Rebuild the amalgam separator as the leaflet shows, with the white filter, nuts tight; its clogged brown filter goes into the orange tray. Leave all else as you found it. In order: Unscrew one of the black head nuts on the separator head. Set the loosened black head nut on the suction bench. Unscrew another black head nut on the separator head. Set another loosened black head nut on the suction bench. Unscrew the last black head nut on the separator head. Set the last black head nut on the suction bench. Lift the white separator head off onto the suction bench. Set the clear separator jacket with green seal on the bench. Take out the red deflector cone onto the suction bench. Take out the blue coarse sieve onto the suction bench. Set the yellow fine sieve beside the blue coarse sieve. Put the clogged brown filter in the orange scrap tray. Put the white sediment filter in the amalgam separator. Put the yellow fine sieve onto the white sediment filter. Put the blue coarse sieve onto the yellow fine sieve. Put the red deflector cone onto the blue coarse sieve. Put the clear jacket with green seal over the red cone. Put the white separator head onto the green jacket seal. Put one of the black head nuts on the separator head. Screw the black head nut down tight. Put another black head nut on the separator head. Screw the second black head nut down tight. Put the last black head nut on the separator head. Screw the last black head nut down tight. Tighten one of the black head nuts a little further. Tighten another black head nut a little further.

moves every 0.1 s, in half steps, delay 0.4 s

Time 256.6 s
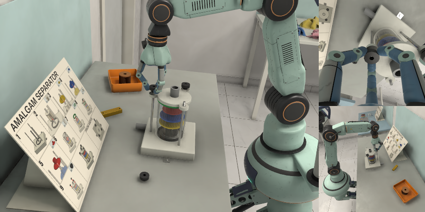C530 R505621478500600500600500492023t500481646i517510646m482510646e591548490

Ri482488489m520488488
R499502502500532500500
R499502502500578500500i482489490
R499502502500604500500m519488489
R499502502500610500500
R499502502500610500500
R499502502500612500500
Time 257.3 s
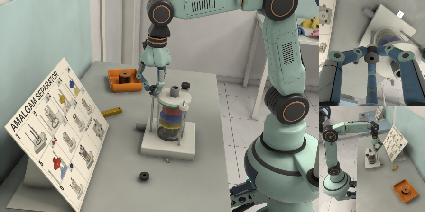C530 R505622478500600500598500483023t500481646i517509646m483510646e591548490

R497502503500610500500
R497502503498612499500
R499502502500612500500
R499502502500612500500i480489489m518486489
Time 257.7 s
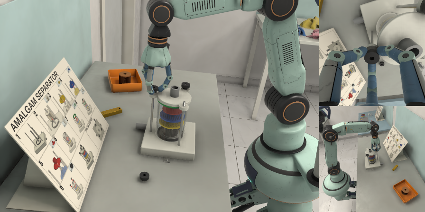C530 R506622478500600500556500417023t500481646i517509646m483510646e591548490

R499502502500610500500
R497502503500610500500
R497502503500612500500
R497502503500612500500
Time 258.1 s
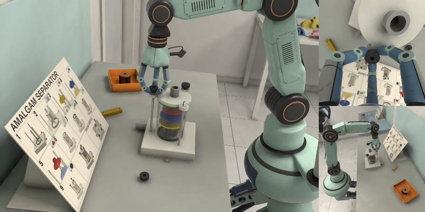C530 R506622478500600500476500403023t500482646i518509646m484511646e591548490

R499502504500610500500
R500502503500610500500
R500504503500610500500i479491489m516486490
R500504503500610500500
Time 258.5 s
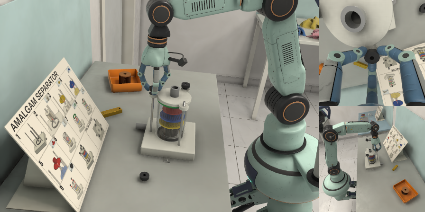C530 R505622478500600500412500453023t500481646i518509646m484510646e591548490

R500502503500610500500
R500502503500610500500
R500504503500612500500
R500504503500612500500
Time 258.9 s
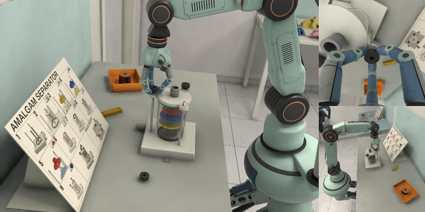C530 R505622478500600500406500533023t500481646i518509646m484510646e591548490

R499502502501612498500
R499502502501610498500
R500504503500610500500
R500504503500612500500i482490490m518487489
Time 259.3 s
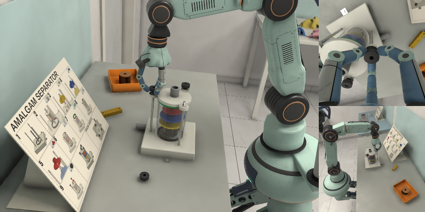C530 R505622478500600499461500592023t500481646i517510646m483509646e591548490

R499502502500612500500
R499502502501610498500t500515493i484491491m517489490
R500500500501576498500t500507497i493496496m508495496
R498494499t500499500i501500500m501500500
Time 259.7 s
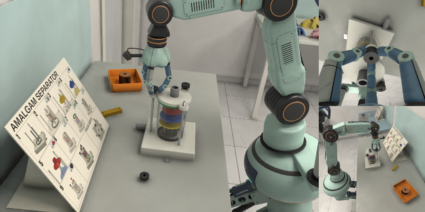C530 R505622478500600500543500590023t500480646i516510646m482509646e591548490

R498492499502474501500t500497500i502501500m498501500
R500494500502422501500t500495500i503502500m497501500
R500498500500396500500t500493500i506503500m496503499
R500500500498392499500t500494500m496504500
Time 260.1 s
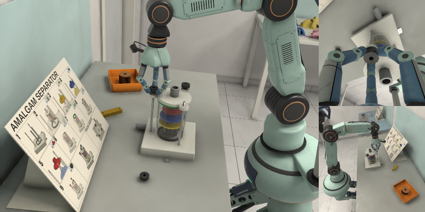C530 R505622478500600500592500538023t500480646i516510646m482509646e591548490

R500500500500392500500t500497500m497503500
R500500500500392500500
R501500498500388500500m500501500
R500500500500390500500
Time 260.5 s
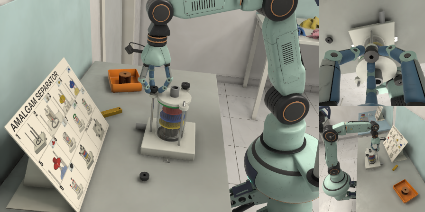C530 R505621478500600500565500576032t500475646i520512646m479510646e591548490

R502500501500392500500
R500500500500392500500
R500500500500390500500
R500500500500390500500
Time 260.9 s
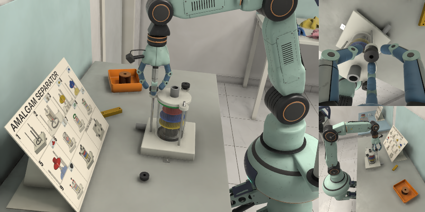C530 R505621478500600500488500599039t500472647i524514646m476513646e591548490

R500500500500392500500
R500500500500390500500
R500500500501390498500
R499500502501392498500
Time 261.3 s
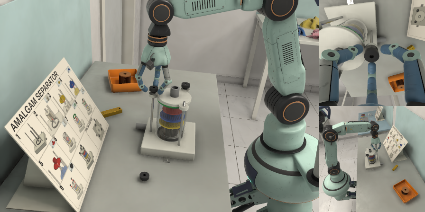C530 R505621478500600500418500558039t500472647i524514646m476514646e591548490

R499500502500390500500
R500500500500392500500
R501500498500392500500
R500500500500390500500
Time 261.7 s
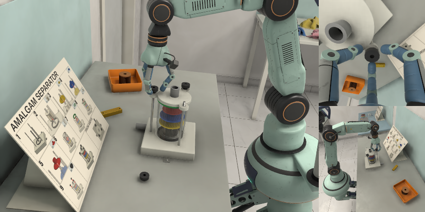C530 R505621478500600500402500479039t500472647i524514646m476514646e591548490

R500500500500392500500
R500500500500392500500
R500500500500390500500
R500500500500390500500
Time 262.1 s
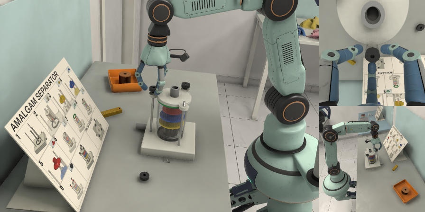C530 R505621478500600500450500413039t500472647i524514646m476514646e591548490

R500500500500392500500
R500500500502392501500
R500500500502392501500
R500500500500392500500t500502500i499499500m502499500
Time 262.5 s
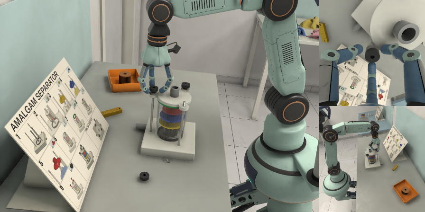C530 R505621478500600500531500405039t500472647i524514646m476514646e591548490

R500500500500424500500t500505500i496498500m504498500
R500500500500466500500
Rt500505500i496498500m504498500
Rt500505500i496497500m504497500
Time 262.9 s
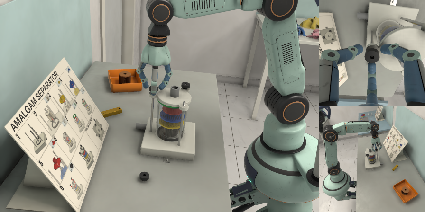C530 R505621478500600500591500459039t500472647i524514646m476514646e591548490

Rt500505500
Rt500500499i496497500m499500500
R500500500500502500500t500499500i496498500m499500500
R500502500500534500500t500505498i495497498m506496497
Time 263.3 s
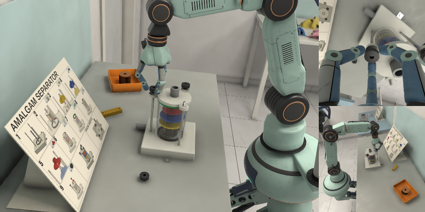C530 R505621478500600500600500493031t500477647i520512646m480512646e591548490

R500502500500578500500t500512496i489494494m514492494
R500500500500602500500t500515494i484492491m518490491
R500500500500610500500t500515494i482492490m518488491
R500500500500608500500t500515493i480491489m519487489
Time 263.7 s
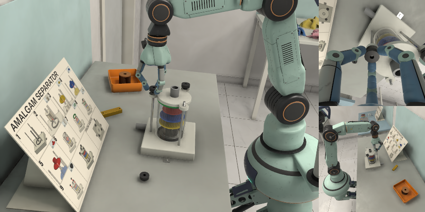C530 R505621478500600500600500492027t500478647i517510647m480512647e591548490

R498500499500608500500m519486489
R498500499500610500500i479492489
R498500499500610500500
R498500499500608500500
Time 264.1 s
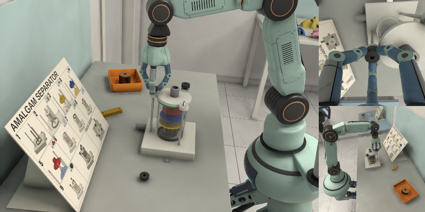C530 R505621478500600500571500430022t500482646i517508646m483512646e591548490

R497500500500610500500i478494489m518486489
R497500500500610500500
R497500500500610500500
R497500500500610500500
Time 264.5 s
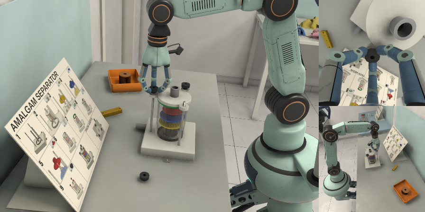C530 R506621478500600500496500400022t500482646i518507646m484512646e591548490

R496500502500610500500
R496500502499610502500i477495489m517485489
R496500502500610503500
R497500503500608500500
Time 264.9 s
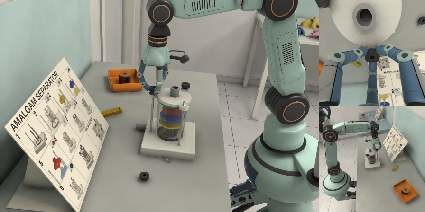C530 R506621478500600500423500436022t500482646i517508646m484512646e591548490

R497500503500610500500
R499500504500610500500
R499500504500608500500
R499500504500610500500
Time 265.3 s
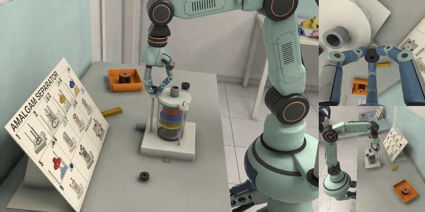C530 R506621478500600500401500514022t500481646i517508646m483510646e591548490

R502500504500610500500t501516492i479495489m519487489
R502500504500608500500
R502500504501608498500
R503500503501610498500
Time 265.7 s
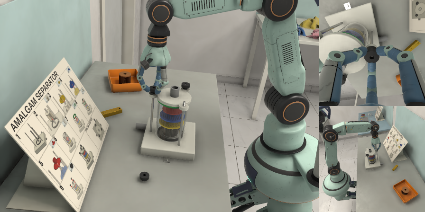C530 R505621477500600500444500583022t500481646i516508646m482510646e591548490

R502500501500612500500
R502500501500610500500
R503500500501606498500t501514494i483493491m518489490
R503500500501576498500t500506497i491498496m509495496
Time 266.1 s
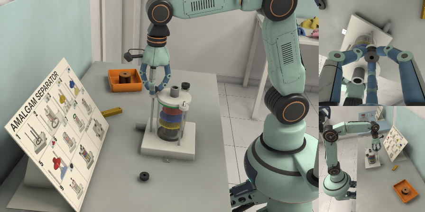C530 R505621478500600500524500597022t500481646i516508646m482510646e591548490

Rt500499500i500501500m499500500
R503500500502472501500t500497500i502502500m497501500
R502500501500422500500t500496500i503503500m496502500
R500500500500396500500t500493500i506504500m494504500
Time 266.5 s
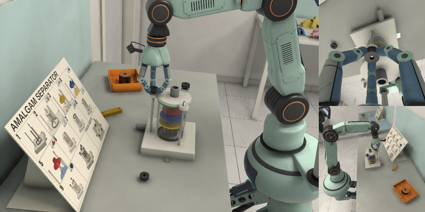C530 R505621478500600500588500548022t500482646i516509646m482510646e591548490

R500500500500390500500t500494500i506504500m495503500
R500500500500390500500t500496500m498501500
R500500500500390500500
R500500500500390500500
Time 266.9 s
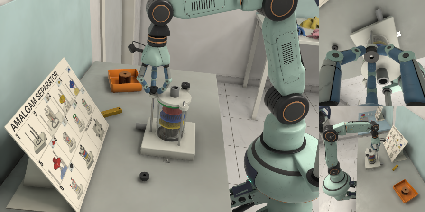C530 R505621478500600500580500560028t500478647i518510646m480511647e591548490

R500500500500392500500
R500500500500392500500
R500500500500390500500
R500500500500390500500
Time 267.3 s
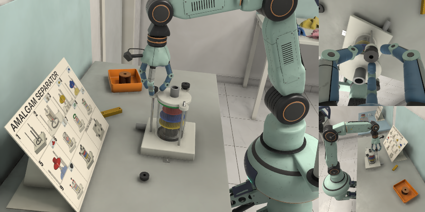C530 R505621478500600500509500600039t500472647i524513646m476514647e591548490

R500500500500390500500
R500500500500390500500
R500500500500390500500
R500500500501390498500
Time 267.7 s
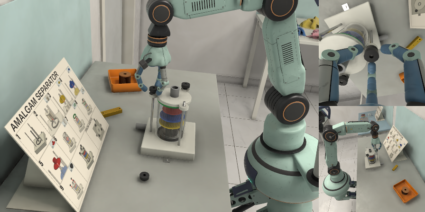C530 R505621478500600500433500574039t500472646i524514646m476514647e591548490

R500500500501390498500
R500500500500392500500
R500500500500392500500
R500500500500390500500
